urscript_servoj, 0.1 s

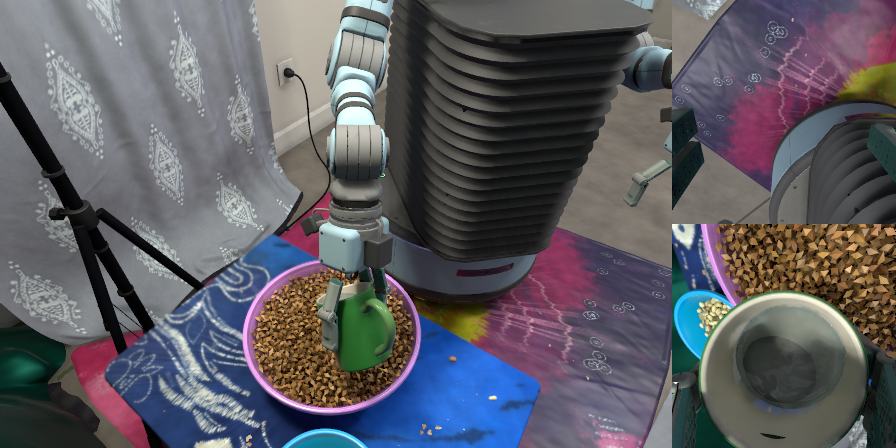R joints 27 18 66 14 -71 -49, 512 -364 426, 37 -9 -93, -61 73 -31, 77. L joints 11 0 101 0 -112 0, 357 212 441, 0 0 -100, 0 -100 0, 120. Torso joints 17. Camera 816 -412 880, -74 8 -66, 13 99 -3
servoj([0.4687, 0.3185, 1.1434, 0.2386, -1.2449, -0.8617]) # right
rq_move(92) # right
servoj([0.1985, 0.0005, 1.7624, 0.0008, -1.9613, 0.0004]) # left
rq_move(0) # left
set_torso([0.017])

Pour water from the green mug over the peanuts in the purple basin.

servoj([0.3898, 0.3466, 1.2163, 0.3081, -1.1495, -0.8056]) # right
rq_move(112) # right
servoj([0.1973, 0.0010, 1.7642, 0.0016, -1.9610, 0.0006]) # left
